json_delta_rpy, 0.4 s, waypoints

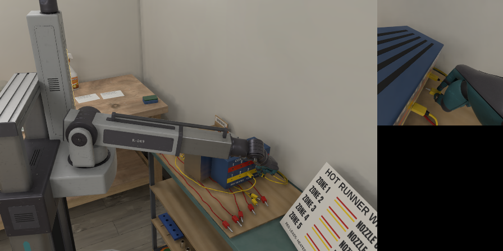R 766 15 916, -9 23 -97, 93 36 0, 0, tips 15 41 121, 16 62 122, 7 32 70, -8 29 64, -17 31 56. Base. Camera 249 -1257 1884, 13 87 -48, 99 -14 1

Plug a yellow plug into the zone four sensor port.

{"arm": {"position": {"x": -2.7, "y": 4.8, "z": -0.2}, "rotation": {"roll": -0.5, "pitch": -0.2, "yaw": 0.5}, "thumb": {"thumb_x": 7.1, "thumb_y": 38.5, "thumb_z": -27.7}, "index": {"index_x": 8.6, "index_y": -42.3, "index_z": -23.0}, "middle": {"middle_x": -0.1, "middle_y": -0.1, "middle_z": -0.3}, "ring": {"ring_x": -0.2, "ring_y": 0.1, "ring_z": -1.3}, "little": {"little_x": 0.1, "little_y": 0.0, "little_z": 1.3}}, "base": {"forward": 0.1, "left": -0.1, "turn_left": 0.0}}
